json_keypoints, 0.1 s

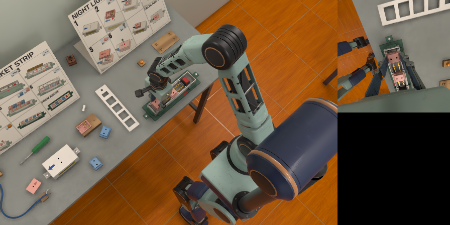R 434 49 57, 0 0 -100, 100 0 0, 42. Base. Camera 26 489 1467, 23 -29 -93, -69 -72 6
{"arm": {"points": [434.3, 49.1, 177.1, 403.0, 49.2, 57.2, 464.9, 48.9, 57.0]}, "base": [0.0, 0.0, 0.000]}

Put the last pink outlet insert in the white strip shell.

{"arm": {"points": [434.3, 49.1, 180.1, 403.2, 49.2, 60.2, 464.6, 48.9, 60.0]}, "base": [0.1, 0.0, 0.000]}
